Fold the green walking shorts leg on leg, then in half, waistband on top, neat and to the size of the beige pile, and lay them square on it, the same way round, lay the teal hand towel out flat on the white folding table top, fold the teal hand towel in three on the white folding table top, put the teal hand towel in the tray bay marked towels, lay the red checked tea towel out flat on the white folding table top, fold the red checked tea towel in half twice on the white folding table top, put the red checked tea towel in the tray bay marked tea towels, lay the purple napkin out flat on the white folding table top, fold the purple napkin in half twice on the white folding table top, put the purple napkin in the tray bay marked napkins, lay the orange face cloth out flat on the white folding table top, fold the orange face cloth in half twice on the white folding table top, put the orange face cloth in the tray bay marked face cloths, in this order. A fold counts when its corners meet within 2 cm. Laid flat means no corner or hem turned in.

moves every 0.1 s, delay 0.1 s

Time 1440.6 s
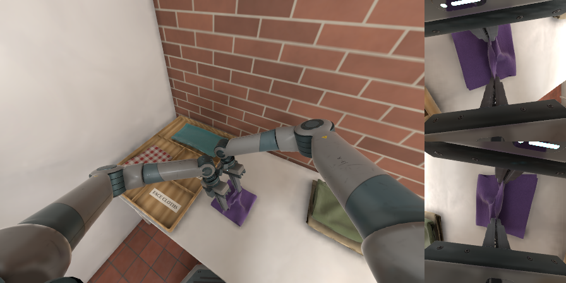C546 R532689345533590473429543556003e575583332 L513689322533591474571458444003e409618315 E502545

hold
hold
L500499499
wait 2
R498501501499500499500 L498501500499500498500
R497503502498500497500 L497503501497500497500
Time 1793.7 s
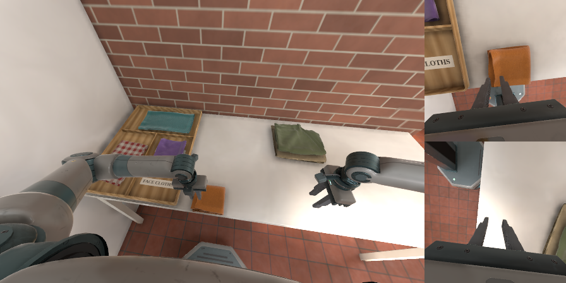C551 R603664305500600500514500599040e660557255 L479682312508600499599492490026e389617312 E508550

L501526487
L499521490
L499515494500501499503
hold
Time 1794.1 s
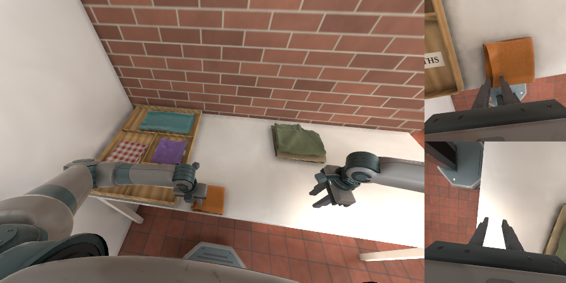C551 R603664305500600500514500599040e660557255 L479690309509600498599491487029e388620309 E508550

L499504498500501500495
hold
hold
hold
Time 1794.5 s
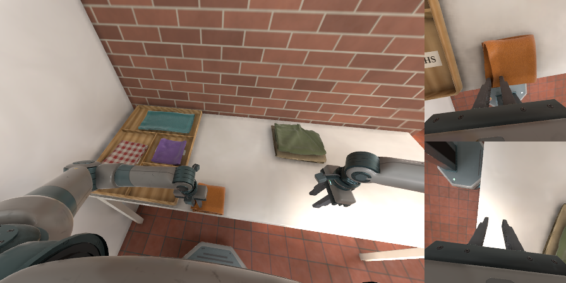C551 R603664305500600500514500599040e660557255 L479691309509600498599491486024e388620309 E508550

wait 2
L499502499
L498504499
L498507498
L498507498
hold
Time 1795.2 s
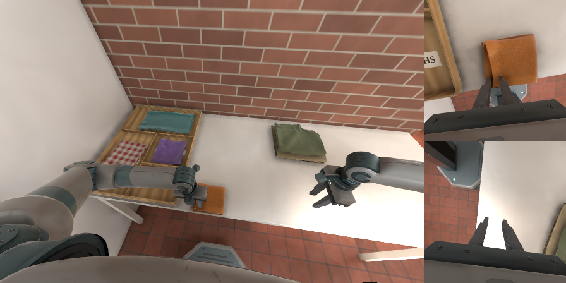C551 R603664305500600500514500599040e660557255 L479692309509600498599491486024e388621308 E508550

hold
L498503498
hold
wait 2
L498502498500500500497
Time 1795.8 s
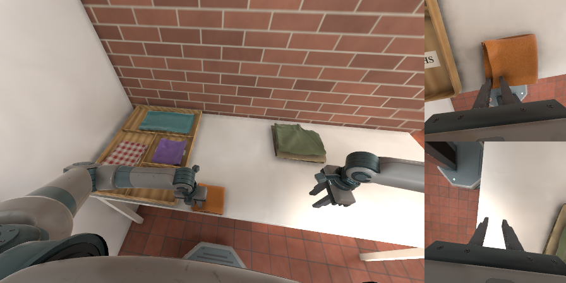C551 R603664305500600500514500599040e660557255 L479693309509600499599491486024e388621308 E508550

L497502498500500500495
L496502498500500499500
L496502498500500499497
L495502498
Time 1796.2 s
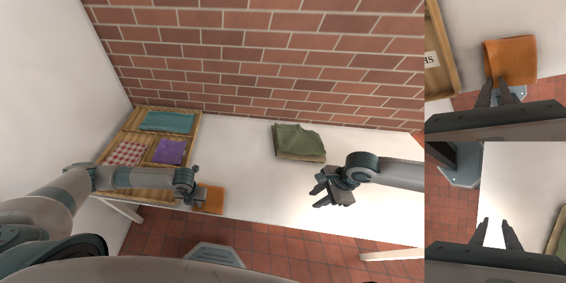C551 R603664305500600500514500599040e660557255 L479693309510600499598490486020e387621308 E508550

L496502498499499499497
L495503499499499499500
hold
L495503499500500499500
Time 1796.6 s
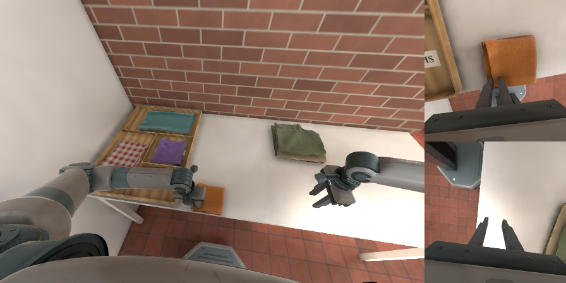C551 R603664305500600500514500599040e660557255 L478693309512599498598488486016e385620306 E508550

L496502499500500500500
hold
hold
L497502499500500505500
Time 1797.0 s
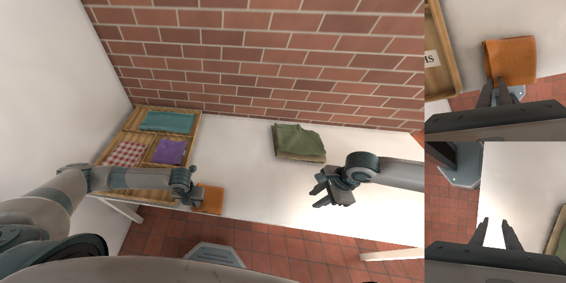C551 R603664305500600500514500599040e660557256 L478693309513599499598487486016e385620306 E508550

L498501499501500510500e521504513
L498501499e522504513
L498501499501500507494
L499501499501500506500
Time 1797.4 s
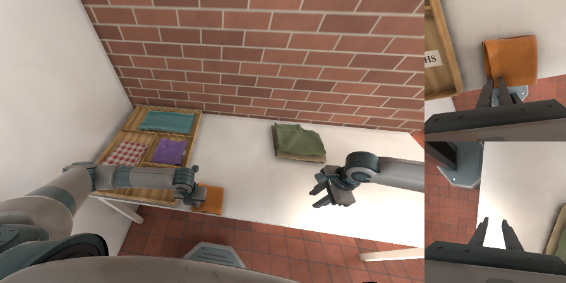C551 R603664305500600500514500599040e660557255 L478693309506600499599494486016e389621309 E508550

L500501499501500505493
L501501499
L501501499500500503500
hold
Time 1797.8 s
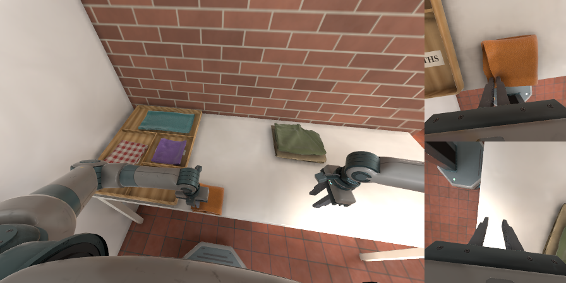C551 R603663305500600500514500599040e660557255 L478692309502600500599498486008e392621311 E508550

hold
L500502499500500501496
hold
L499503499500500500504
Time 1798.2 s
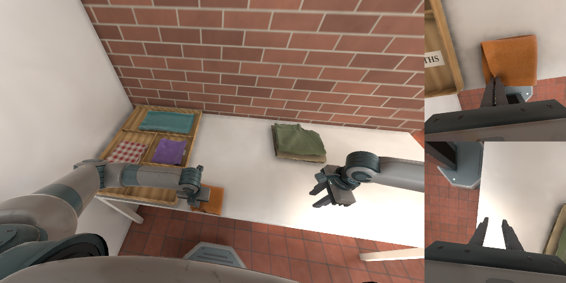C551 R603664305500600500514500599040e660557255 L479692308500600500599500486004e394622311 E508550

hold
hold
hold
hold
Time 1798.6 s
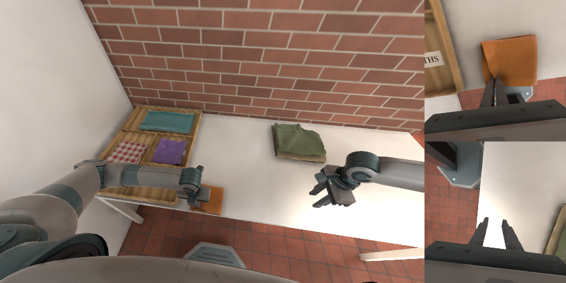C551 R603663305500600500514500599040e660557255 L479692308500600500599500486006e394622311 E508550

hold
L499501499500499500495
hold
L499500499
hold
L499501499
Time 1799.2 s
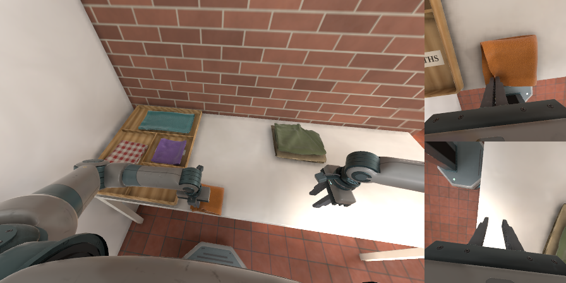C551 R603663305500600500514500599040e660557255 L479692308500600500599500486003e394622311 E508550

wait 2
L498499499500500498500
L498497499500500496500
L497495498499500493500
L496494498499500491500
L495492498499500489500
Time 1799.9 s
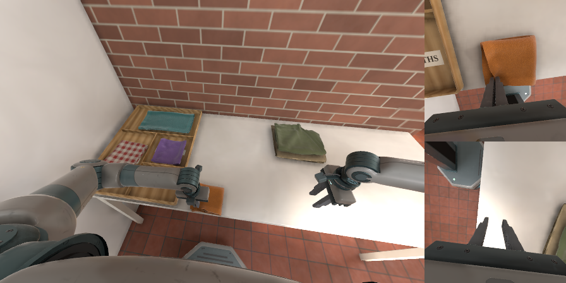C551 R603664305500600500514500599040e660557255 L478691308504600499599495486003e389620309 E508550

L495491498499500488500
L495492499499500489500
L496493500499500490500
hold
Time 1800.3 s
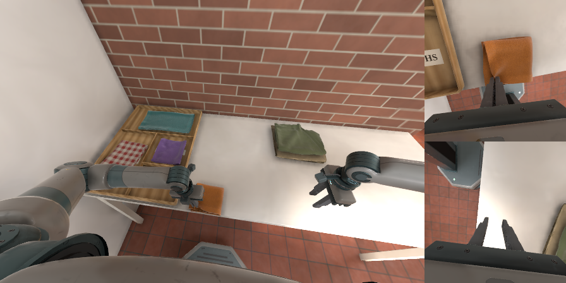C551 R603663305500600500514500599040e660557255 L477689308516599498598484486003e381617305 E508550

hold
hold
hold
hold
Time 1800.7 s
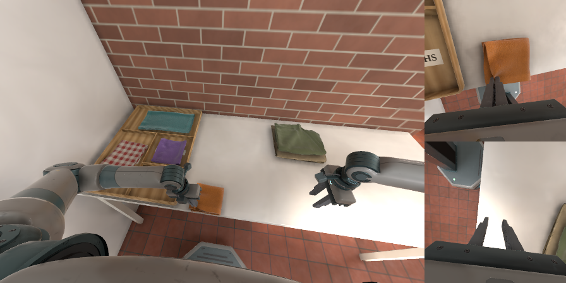C551 R603663305500600500514500599040e660557255 L477688308520598497597479487003e379616304 E508550

L499501498499500497500
L498502498499500494500
L498503498499500490500
L497503499499500487500
L497503498498500485500
